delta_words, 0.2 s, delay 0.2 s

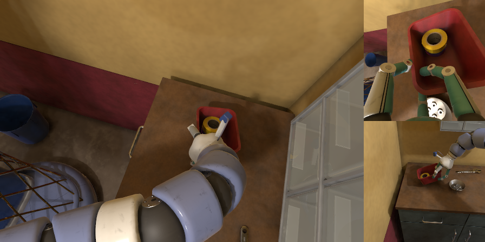R 98 629 225, -1 84 54, 62 43 -66, 22, tips 0 -27 147, -2 -1 134, -26 8 147. Camera 731, 6 91 41, 100 -7 0

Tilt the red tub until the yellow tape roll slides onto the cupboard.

R left 15 up 22 away 19 tipnear 16 ccw 13 open 5t500502499i489493489m505504500
